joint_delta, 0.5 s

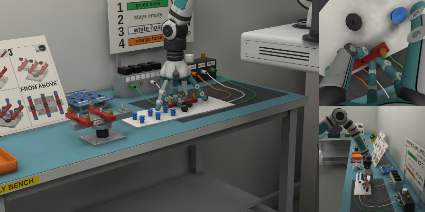R joints -8 49 105 0 25 15, 559 73 901, 0 0 -100, 99 -12 0, 15, tips 0 -17 146, 100 -33 139, 7 13 145, -7 13 146, -100 -33 140. Torso joints 833. Camera -722 1301 1399, 71 -64 -28, -67 -74 -3

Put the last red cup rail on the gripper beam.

R496446522499532493485t500520487i490503505m494485491r507483490l502501502
